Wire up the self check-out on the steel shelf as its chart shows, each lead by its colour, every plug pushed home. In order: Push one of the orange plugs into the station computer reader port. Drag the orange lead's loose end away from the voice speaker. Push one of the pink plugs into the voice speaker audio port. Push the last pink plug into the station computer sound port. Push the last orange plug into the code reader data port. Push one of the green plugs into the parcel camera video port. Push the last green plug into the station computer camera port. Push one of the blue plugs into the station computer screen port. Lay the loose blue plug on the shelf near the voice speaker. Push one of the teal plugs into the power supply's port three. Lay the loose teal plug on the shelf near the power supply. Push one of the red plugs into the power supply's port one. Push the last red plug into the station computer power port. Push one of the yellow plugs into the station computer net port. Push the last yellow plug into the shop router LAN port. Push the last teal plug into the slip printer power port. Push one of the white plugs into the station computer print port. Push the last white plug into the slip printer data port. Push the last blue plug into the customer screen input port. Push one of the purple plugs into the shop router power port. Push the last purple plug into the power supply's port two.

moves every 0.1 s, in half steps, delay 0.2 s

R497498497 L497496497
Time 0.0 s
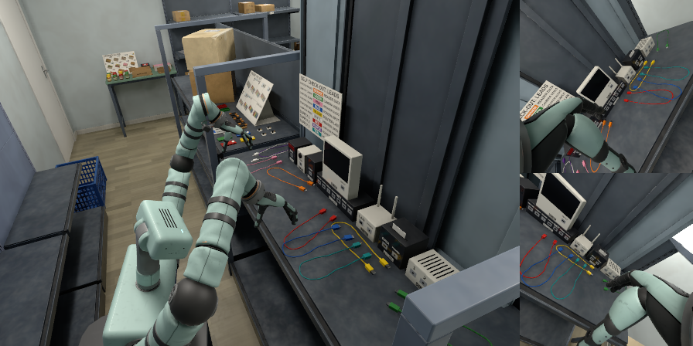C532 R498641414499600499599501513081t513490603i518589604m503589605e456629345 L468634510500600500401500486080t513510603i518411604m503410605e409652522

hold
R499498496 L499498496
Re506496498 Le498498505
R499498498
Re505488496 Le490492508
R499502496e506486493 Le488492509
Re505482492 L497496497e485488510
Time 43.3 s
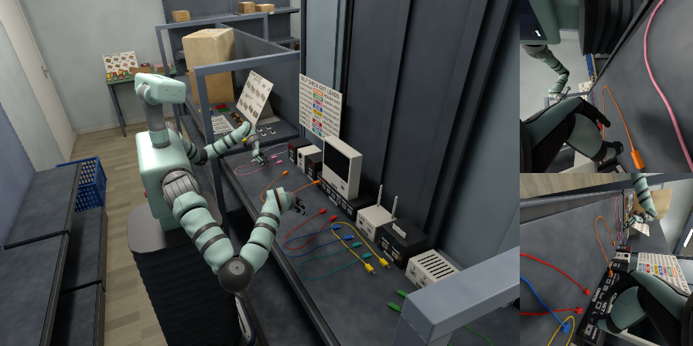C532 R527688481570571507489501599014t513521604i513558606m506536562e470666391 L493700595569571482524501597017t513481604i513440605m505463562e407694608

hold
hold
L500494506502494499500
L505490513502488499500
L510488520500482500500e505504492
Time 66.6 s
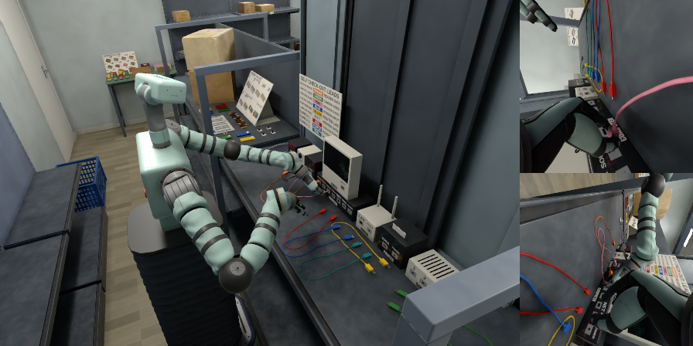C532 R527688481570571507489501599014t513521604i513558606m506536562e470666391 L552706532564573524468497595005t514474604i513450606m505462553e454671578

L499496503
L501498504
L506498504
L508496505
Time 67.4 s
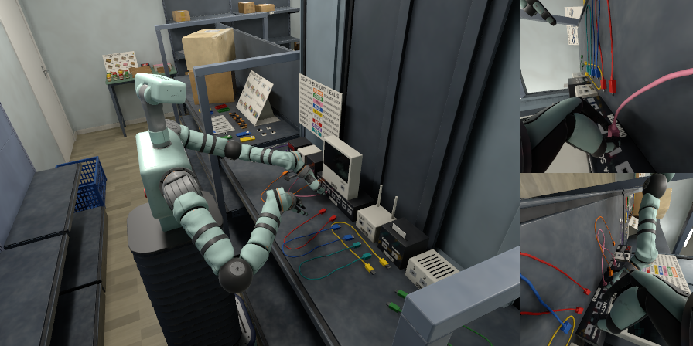C532 R527688480570571507489501599014t513521604i513558606m506536562e470666391 L554706533564573524468497595005t514474604i513450606m505462553e456669576

Lt499489496i502512495
Lt499487496i503513495
Lt499482494i503517493
L502498506t500475489i504524488
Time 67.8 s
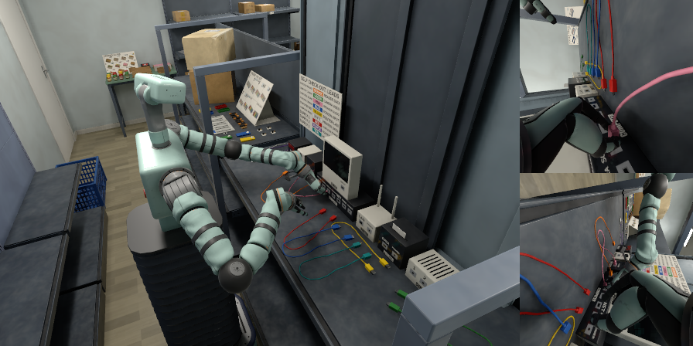C532 R527688481570571507489501599014t513521604i513558606m506536562e470666391 L555706533564573524468497595005t514474604i514451605m505462553e456669575

L507498508t501474489i504525488
L512498508
L513496512499502498500t501475489i504526487
L514498514
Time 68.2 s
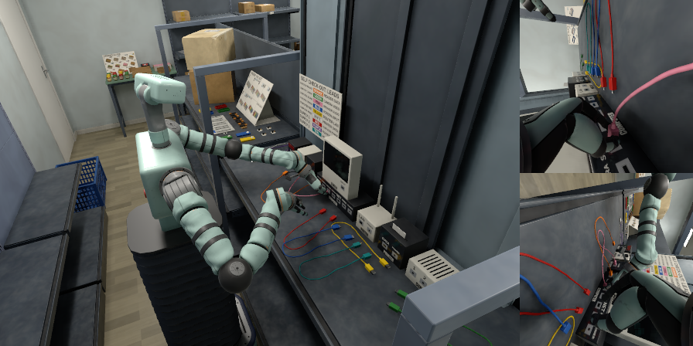C532 R527688480570571507489500599014t513521604i513558606m506536562e470666391 L556706534564573523469497595003t515473604i514451605m505462553e456668574

L516498515502502499500
hold
hold
R501498504
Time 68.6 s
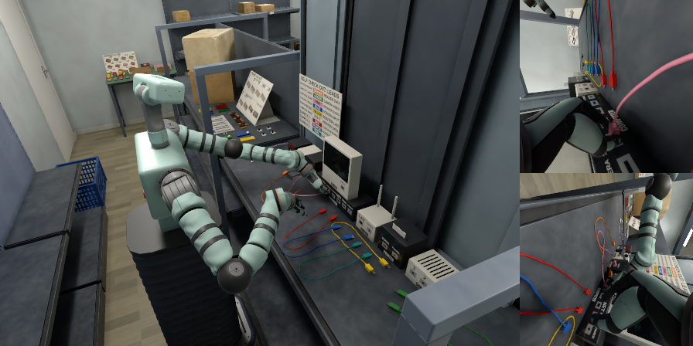C532 R527688480570571507489500599014t513521604i513558606m506536562e470666391 L557706535565573523470497595003t517472604i515451606m505462553e457666573

hold
Lt499482493i503521491
L505500509t499494498i500507497
L501500508t500501500i501500500
L500498506i501499500
L500498504t499502500i501499500
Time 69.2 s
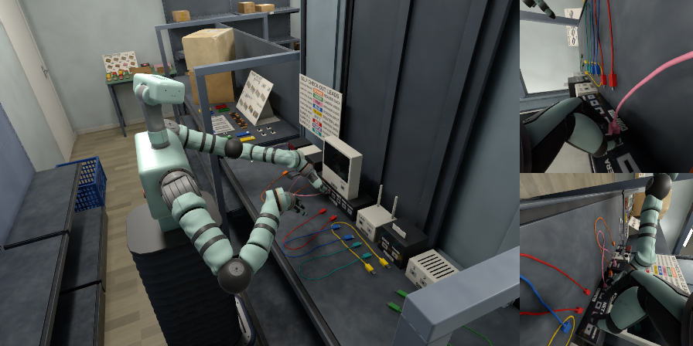C532 R527688480570571507489500599014t513521604i513558606m506536562e470666391 L557706535565573523470497595005t518473604i513449606m505462553e457667573

L496498501t499503500i500499500
Lt499506500i500494499m500500501
Lt497505500i499493499m500501505
Li499495499m500500505
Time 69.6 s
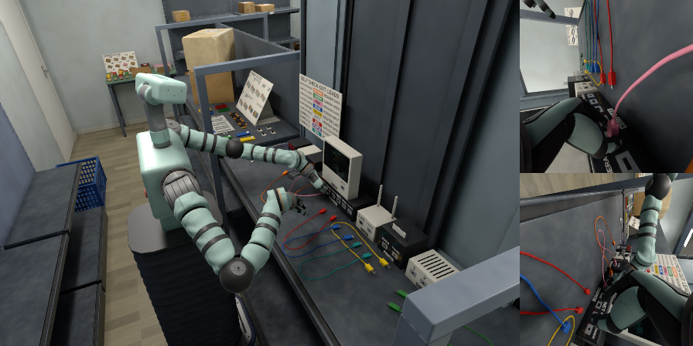C532 R528688481570571507489501599014t513521604i513558606m506536562e470666391 L558706535565573523470497595009t517476604i514446606m505462553e457667574

L491494499t497501501i499498500m500500505
L489490498m500500505
L481484494
L472476494497498499500t499500500m500501503
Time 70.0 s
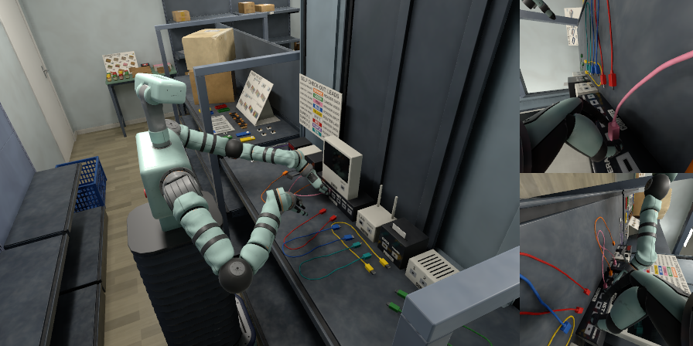C532 R527688481570571507489500599014t513521604i513558606m506536562e470666391 L557705535565573523470497595015t514480604i513441605m505463559e457668575

L464464490496494500500
L459454488496492500500m500500501
L466460489497494499500
L477470491497496499500
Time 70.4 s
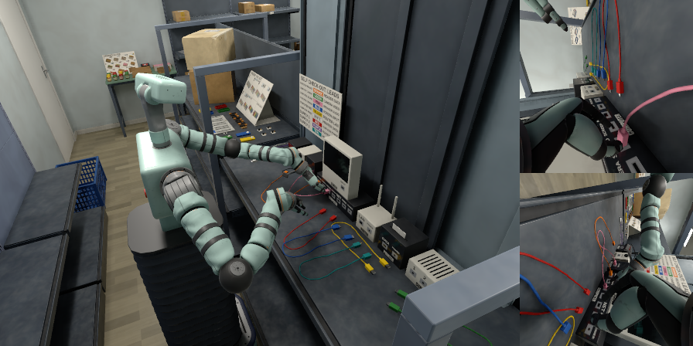C532 R527688481570571507489500599014t513521604i513558606m506536562e470666391 L550698532564573524466499594014t513480604i513441605m505464562e454670581

L488482496497498499500
hold
hold
L496496501
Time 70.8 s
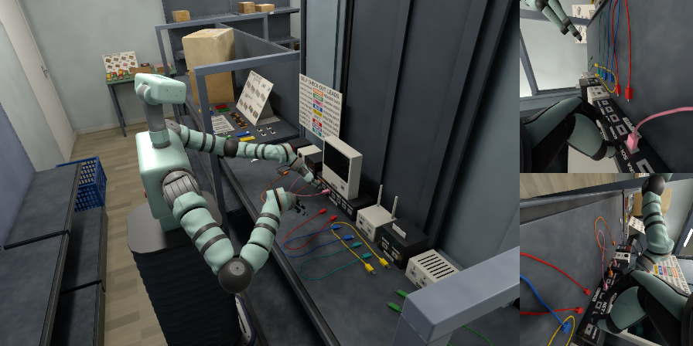C532 R527688481570571507489501599014t513521604i513558606m506536562e470666391 L547695531564573524464501593014t513480604i513441605m505463562e453671583

hold
L496496500e494522479
L497496499e487544456
Le485548444
Le484544440
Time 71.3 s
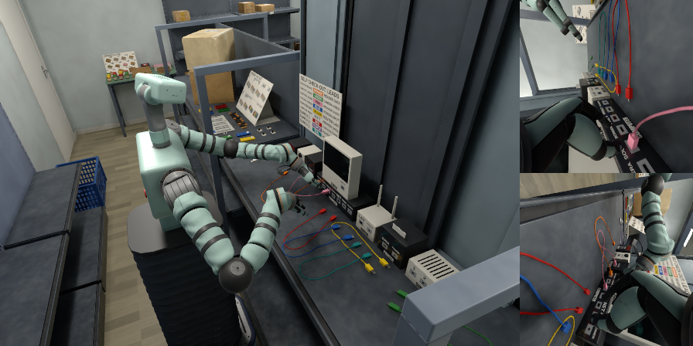C532 R527688481570571507489501599014t513521604i513558606m506536562e470666391 L547695531564573524465501594014t513480604i513441605m505463562e451675578

Le484536435
Le485530433
L497498503e490516452
hold
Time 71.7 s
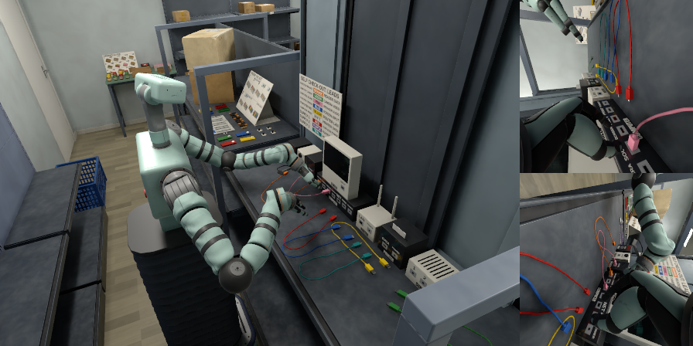C532 R527688480570571507489501599014t513521604i513558606m506536562e470666391 L547695531564573523465501594014t513480604i513441605m505463562e448683565

L496496501
hold
hold
L492496512500496500500t500502500i500499500e499502513
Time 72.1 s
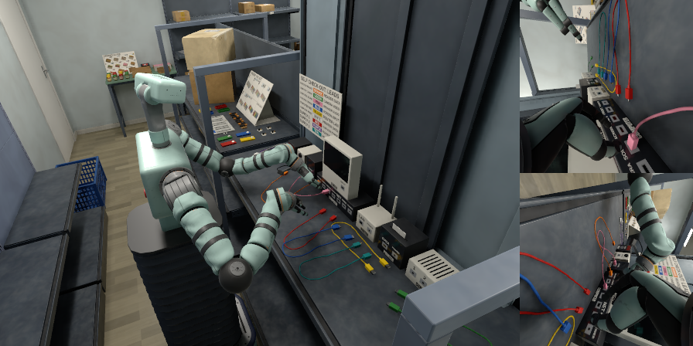C532 R527688481570571507489501599014t513521604i513558606m506536562e470666391 L547695531564573524465501593014t513480604i513441605m505463562e447684563

L482494526500492500500e493506533
L470492546500488500500e484512553
L460492564502484499500e475514569
L454494575501480497500e469512582
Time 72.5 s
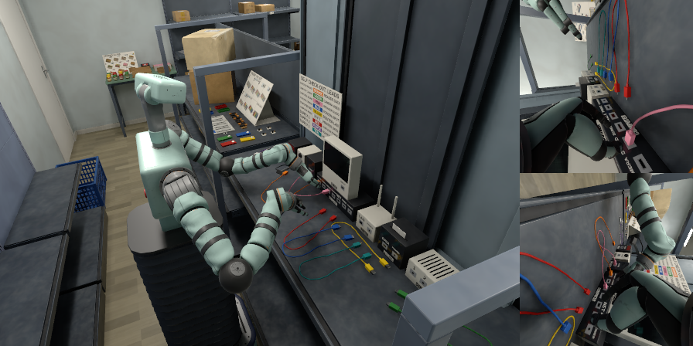C532 R527688480570571507489500599014t513521604i513558606m506536562e470666391 L545694535563573527461501592016t513481604i513440605m505463562e445686569

L452496581499478498500e465506588
L448498582500478500500e461510571
L447500580500478500500
L448502582500478500500
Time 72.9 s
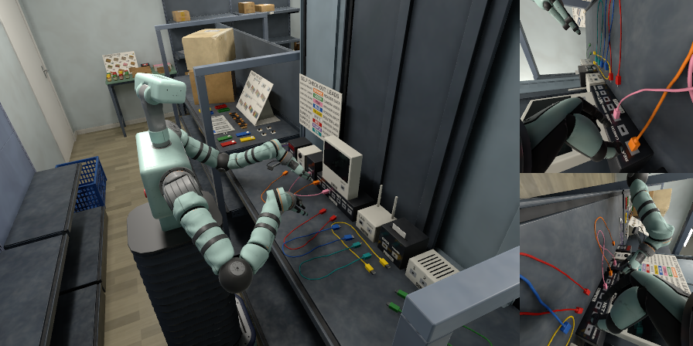C532 R527688481570571507489500599014t513521604i513558606m506536562e470666391 L535694551559572537447501585017t513482604i513440605m505463562e437689586

L451506585502478499500
L453510584502478499500
L453512580502478499500
L456514575502478499500
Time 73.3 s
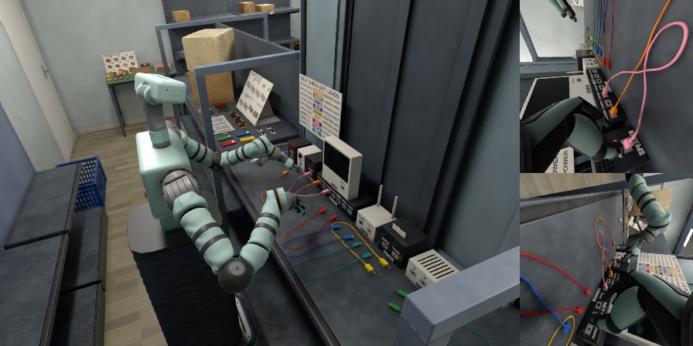C532 R527688480570571507489500599014t513521604i513558606m506536562e470666391 L523696571552571547432501574017t513482604i513440605m505463562e426694594

L460518569500480500500
L469514553501486502500
L481508533502492499500
L489502517502496499500
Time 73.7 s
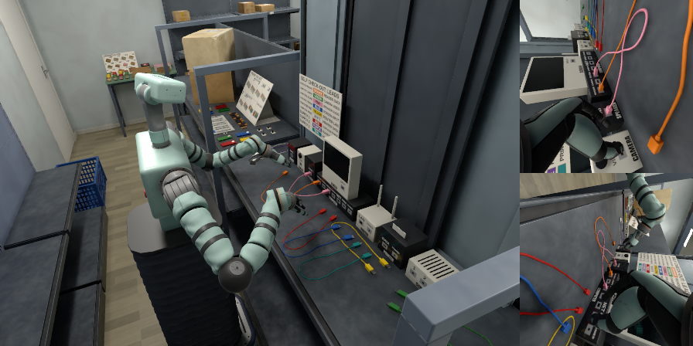C532 R527688481570571507489501599014t513521604i513558606m506536562e470666391 L515699585546571553424501565017t513482604i513440605m505463562e416697599

hold
hold
hold
hold
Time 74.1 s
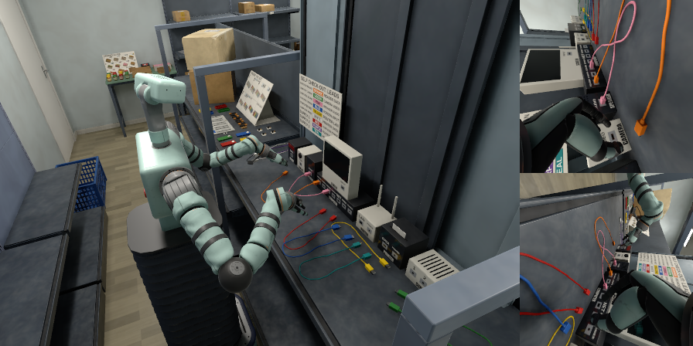C532 R527688481570571507489501599014t513521604i513558606m506536562e470666391 L513700588545570555422500563017t513482604i513440605m505463562e414697600

Le502506489
Le504520464
Le505532440
Le507532429
Le508528426
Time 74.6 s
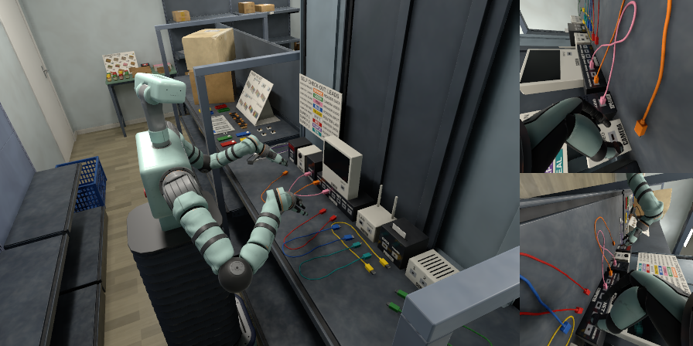C532 R527688481570571507489501599014t513521604i513558606m506536562e470666391 L513700588545571555422500563017t513482604i513440605m505463562e415701592

L498498501e508518443
L498500501500498500500
hold
L496496501
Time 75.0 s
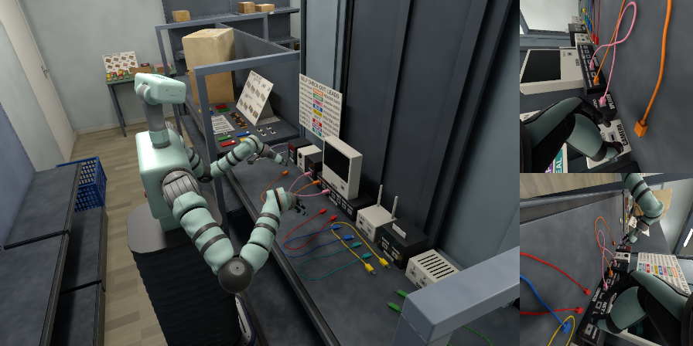C532 R527688480570571507489500599014t513521604i513558606m506536562e470666391 L513700588545571555422500563017t513482604i513440605m505463562e416705581

L496496501
hold
L499506503500502500500e495496515
L502518506500504500500e489492534
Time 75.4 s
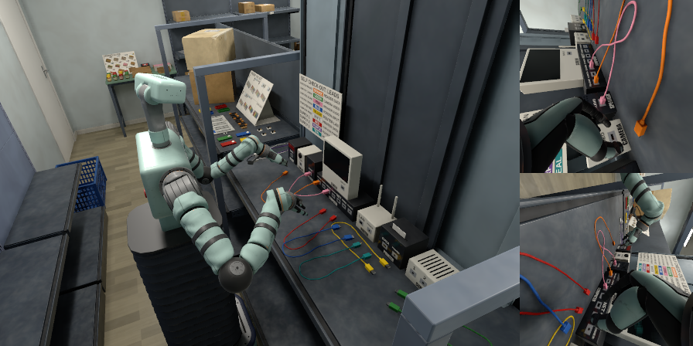C532 R527688481570571507489501599014t513521604i513558606m506536562e470666391 L513700588544571555422500562017t513482604i513440605m505463562e416705581

L504532511500508500500e486494535
L507544512500510500500e484498525
L507544508500508500500
L503538503500506500500
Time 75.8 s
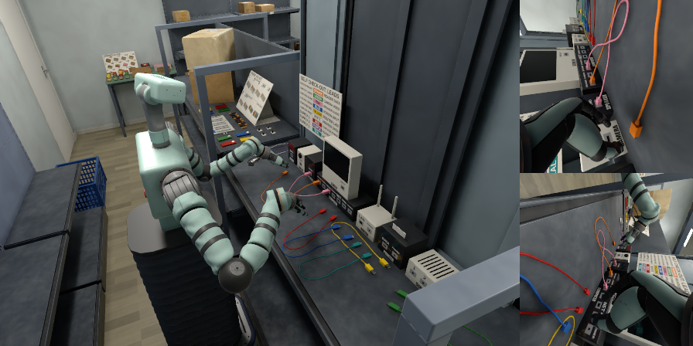C532 R527688481570571507489500599014t513521604i513558606m506536562e470666391 L515706589546571554424500566017t513482604i513440605m505463562e413704587

L500528500
L497516499
L497508499
hold
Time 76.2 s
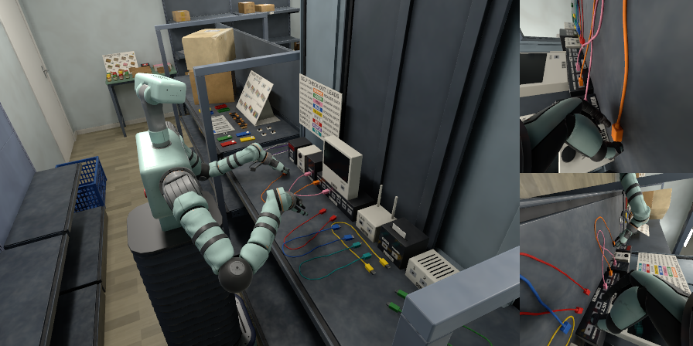C532 R527688481570571507489501599014t513521604i513558606m506536562e470666391 L516714590548571552427500568017t513482604i513440605m505463562e411705588

hold
Lt500498500i500501500
Lt500495500i500505500
Lt500495500
Lt500495500i500505500
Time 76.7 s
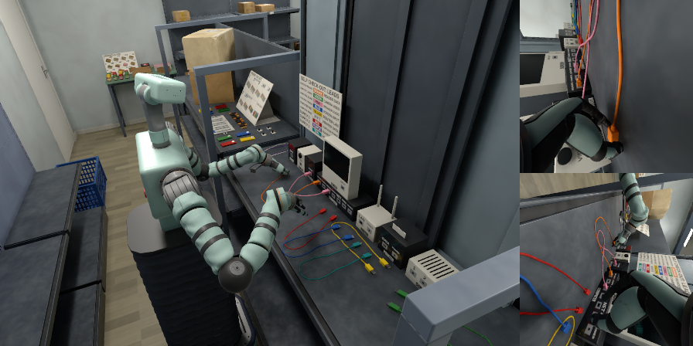C532 R527688481570571507489501599014t513521604i513558606m506536562e470666391 L516715590548571552427500568015t513480604i513441605m505463562e411705588

Lt500496500i500505500
Lt500496500i500505500
Lt500496500i500505500
Lt500496500i501506500
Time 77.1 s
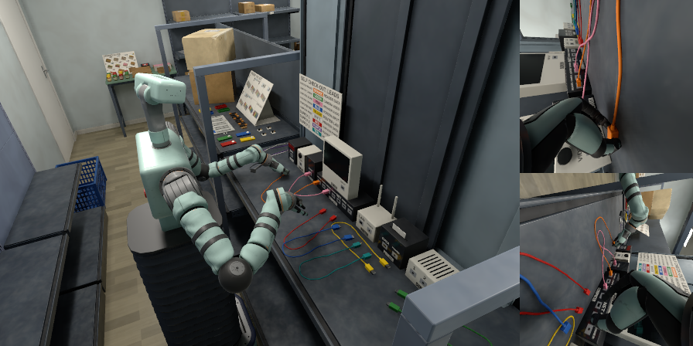C532 R527688481570571507489501599014t513521604i513558606m506536562e470666391 L516715590548571552427500568007t513475605i513447606m505463562e411705588

Lt500499499i500503499
Lt501493498i502509497m500500499
Lt501486495i502514494m500500497
Li502512496
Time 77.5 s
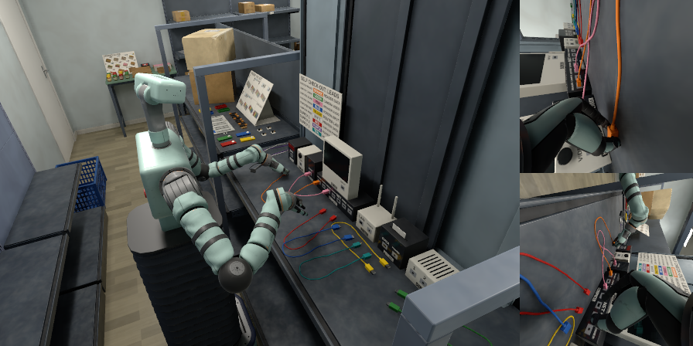C532 R527688481570571507489501599014t513521604i513558606m506536562e470666391 L516715590548571552427500568005t513474604i513449606m505463562e411705588

Lt501492498i501506498m500500497
Lt501493498m500500497
hold
Lm500500497
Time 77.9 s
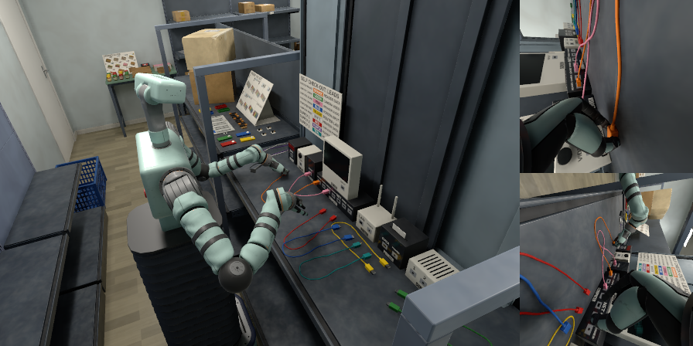C532 R527688481570571507489501599014t513521604i513558606m506536562e470666391 L516715590548571552427500568004t513474604i513449605m505463558e411705588

L497492503
L496484506499502498500
L492468514499506498500m500500498
L488450524500512500500
L483444541500520500500
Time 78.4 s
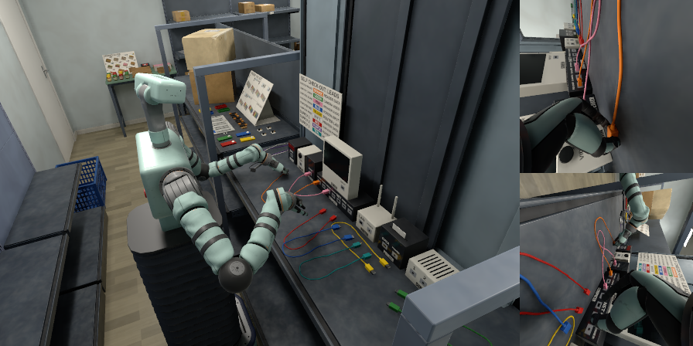C532 R527688481570571507489501599014t513521604i513558606m506536562e470666391 L516713590549571551428500569004t513473604i513449605m505463556e411704590

L479444557500526500500t501492498i501508498m500499498e490462568
L478454571498532501500t501490497i501509497e486456570
L481466578498534501500t501489496i501511496e487452567
L492480576500532500500t501487496i502513495
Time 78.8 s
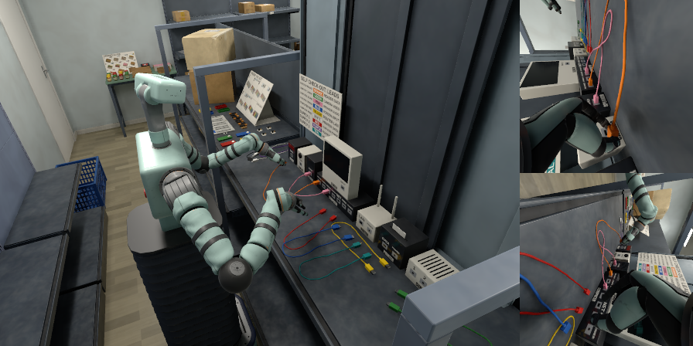C532 R527688481570571507489501599014t513521604i513558606m506536562e470666391 L512701602558571541442500582005t513473604i513449605m505462553e409696604

L503492565500530500500
L506496545499522498500t501492498i501508498
L507498525499512498500t501494498i501506498
L504498511500506500500
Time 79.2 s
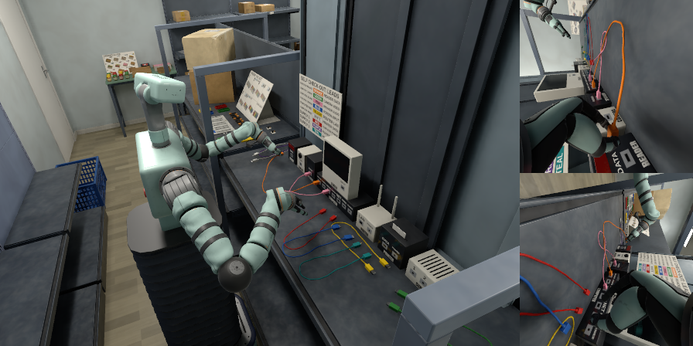C532 R527688481570571507489501599014t513521604i513558606m506536562e470666391 L512698615565571528460500592004t513473604i513450605m505462553e410688613

L499498503
hold
hold
hold
